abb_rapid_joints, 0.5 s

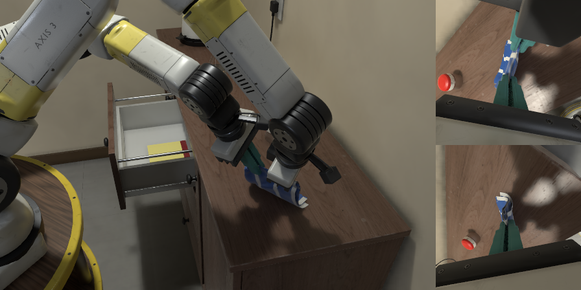R joints 15 38 -48 106 -111 -54 -12, 520 -499 328, 44 18 -88, -90 5 -44, 4. L joints -22 80 69 80 -103 72 9, 528 -424 327, 43 -23 -88, -89 5 -45, 5. Camera -87 -698 884, 68 42 -60, 52 -85 0
T_ROB_R: MoveAbsJ [14.8,38.1,-47.7,106.5,-110.9,-54.0,-12.1], vmax, fine, tool0;
T_ROB_R: g_MoveTo 3.8;
T_ROB_L: MoveAbsJ [-22.4,80.0,69.5,80.2,-103.3,72.4,8.8], vmax, fine, tool0;
T_ROB_L: g_MoveTo 4.5;

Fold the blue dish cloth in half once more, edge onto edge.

T_ROB_R: MoveAbsJ [23.6,41.5,-42.4,114.0,-99.6,-52.3,-31.3], vmax, fine, tool0;
T_ROB_R: g_MoveTo 6.1;
T_ROB_L: MoveAbsJ [-23.7,83.3,64.6,89.0,-112.3,71.6,21.6], vmax, fine, tool0;
T_ROB_L: g_MoveTo 5.8;
